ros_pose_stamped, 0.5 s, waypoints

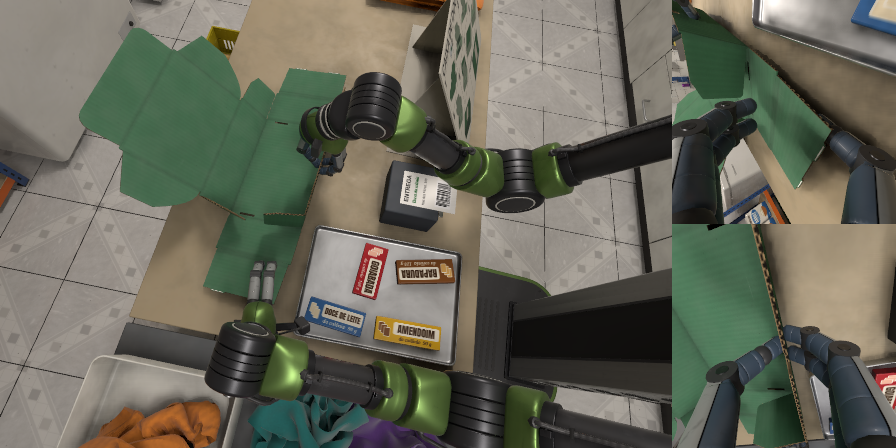R 675 -154 82, 5 -1 -100, -99 12 -5, 0, tips 0 -7 145, 12 6 146, -12 9 145. L 712 102 45, 18 -77 -61, -14 60 -79, 54, tips 0 36 145, 12 -35 146, -12 -35 147. Base. Camera 590 201 727, 3 -34 -94, -97 -24 5
right_pose: {position: {x: 0.6748, y: -0.1538, z: 0.0821}, orientation: {x: -0.663, y: 0.748, z: -0.018, w: 0.014}}
right_gripper: {position: 0.0000}
right_thumb: {thumb_x: 0.0000, thumb_y: -0.0067, thumb_z: 0.1447}
right_index: {index_x: 0.0115, index_y: 0.0061, index_z: 0.1459}
right_middle: {middle_x: -0.0115, middle_y: 0.0086, middle_z: 0.1452}
left_pose: {position: {x: 0.7121, y: 0.1025, z: 0.0452}, orientation: {x: -0.106, y: 0.892, z: -0.437, w: 0.052}}
left_gripper: {position: 0.0538}
left_thumb: {thumb_x: 0.0000, thumb_y: 0.0360, thumb_z: 0.1452}
left_index: {index_x: 0.0115, index_y: -0.0349, index_z: 0.1465}
left_middle: {middle_x: -0.0115, middle_y: -0.0349, middle_z: 0.1471}
base: {forward: 0.0000, left: 0.0000, turn_left: 0.000}

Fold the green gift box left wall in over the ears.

right_pose: {position: {x: 0.6747, y: -0.1536, z: 0.0821}, orientation: {x: -0.663, y: 0.748, z: -0.018, w: 0.015}}
right_gripper: {position: 0.0001}
right_thumb: {thumb_x: 0.0000, thumb_y: 0.0121, thumb_z: 0.1352}
right_index: {index_x: 0.0115, index_y: -0.0106, index_z: 0.1370}
right_middle: {middle_x: -0.0115, middle_y: -0.0121, middle_z: 0.1334}
left_pose: {position: {x: 0.7155, y: 0.0888, z: 0.0457}, orientation: {x: -0.107, y: 0.892, z: -0.437, w: 0.052}}
left_gripper: {position: 0.0525}
left_thumb: {thumb_x: 0.0000, thumb_y: 0.0352, thumb_z: 0.1448}
left_index: {index_x: 0.0115, index_y: -0.0341, index_z: 0.1467}
left_middle: {middle_x: -0.0115, middle_y: -0.0338, middle_z: 0.1470}
base: {forward: 0.0002, left: 0.0000, turn_left: 0.000}
